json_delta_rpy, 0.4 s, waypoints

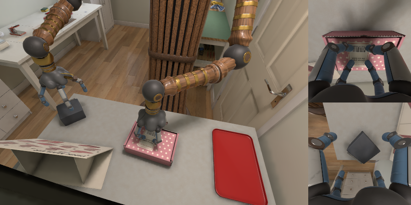R 499 -508 157, 0 1 -100, 70 -71 -1, 175, tips 0 -98 179, 97 0 179, 0 97 179, -97 0 179. L 587 -20 97, 5 0 -100, -63 78 -3, 58, tips 0 39 179, 39 0 179, 0 -38 178, -39 0 179. Base. Camera 948 48 751, -65 -11 -75, -20 98 3

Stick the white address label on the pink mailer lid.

{"right": {"position": {"x": -2.0, "y": -0.4, "z": 0.0}, "thumb": {"thumb_x": 0.0, "thumb_y": -0.1, "thumb_z": 0.0}, "index": {"index_x": 0.3, "index_y": 0.0, "index_z": -0.1}, "middle": {"middle_x": 0.0, "middle_y": 0.4, "middle_z": -0.1}, "ring": {"ring_x": -0.3, "ring_y": 0.0, "ring_z": -0.1}}, "left": {"position": {"x": 1.9, "y": 20.8, "z": -10.0}, "rotation": {"roll": -0.2, "pitch": 0.3, "yaw": 0.0}, "grip": 0.30, "thumb": {"thumb_x": 0.0, "thumb_y": 0.3, "thumb_z": 0.1}, "index": {"index_x": 0.2, "index_y": -0.4, "index_z": -0.7}, "middle": {"middle_x": 0.0, "middle_y": -0.1, "middle_z": 0.0}, "ring": {"ring_x": 0.2, "ring_y": 0.1, "ring_z": 0.0}}, "base": {"forward": 0.3, "left": 0.1, "turn_left": 0.0}}
